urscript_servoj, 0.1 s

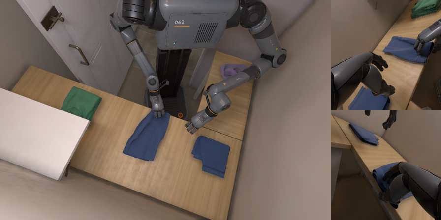R joints -40 24 -37 100 -69 -20 86, 277 -121 816, 18 9 -98, 98 8 18, 36, tips 17 21 123, 26 73 125, 6 74 124, -15 72 121. L joints 18 51 -63 123 29 -46 18, 402 43 945, -2 -2 -100, -56 83 0, 59, tips 17 -9 124, 27 -84 125, 6 -85 125, -16 -85 121. Torso joints 835. Base. Camera 634 -217 1887, -32 11 -94, 11 99 8
servoj([-0.7045, 0.4131, -0.6396, 1.7476, -1.2080, -0.3477, 1.4978]) # right
rq_move(159) # right
set_thumb([0.017, 0.021, 0.123]) # right
set_index([0.026, 0.073, 0.125]) # right
set_middle([0.006, 0.074, 0.124]) # right
set_ring([-0.015, 0.072, 0.121]) # right
servoj([0.3146, 0.8976, -1.0981, 2.1432, 0.4990, -0.7993, 0.3142]) # left
rq_move(98) # left
set_thumb([0.017, -0.009, 0.124]) # left
set_index([0.027, -0.084, 0.125]) # left
set_middle([0.006, -0.085, 0.125]) # left
set_ring([-0.016, -0.085, 0.121]) # left
set_torso([0.835])
set_base([0.000, 0.000, 0.0000])

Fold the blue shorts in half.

servoj([-0.6938, 0.4146, -0.6446, 1.7462, -1.1854, -0.3554, 1.4820]) # right
rq_move(188) # right
set_thumb([0.017, 0.026, 0.123]) # right
set_index([0.026, 0.068, 0.124]) # right
set_middle([0.006, 0.070, 0.124]) # right
set_ring([-0.015, 0.068, 0.121]) # right
servoj([0.3152, 0.8974, -1.0981, 2.1430, 0.4998, -0.7997, 0.3141]) # left
set_ring([-0.016, -0.084, 0.121]) # left
set_base([0.000, 0.000, 0.0001])
